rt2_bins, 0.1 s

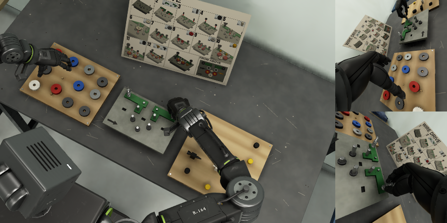R 530 -133 84, 1 2 -100, 71 71 2, 8, tips 13 30 105, 20 49 105, 5 50 105, -9 36 48, -18 35 44. L 450 281 144, 0 0 -100, -71 71 0, 81, tips 13 10 103, 18 -89 104, 3 -90 105, -11 -90 102, -24 -88 86. Base. Camera 34 -251 1396, 35 10 -93, 46 -89 8

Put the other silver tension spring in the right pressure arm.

0 128 128 127 128 128 128 255 128 128 128 128 128 128 128 128 128 128 128 128 128 128 128 128 128 128 128 128 128 0 128 128 128 128 128 128 128 128 128 128 128 128 128 128 128 128 128 128
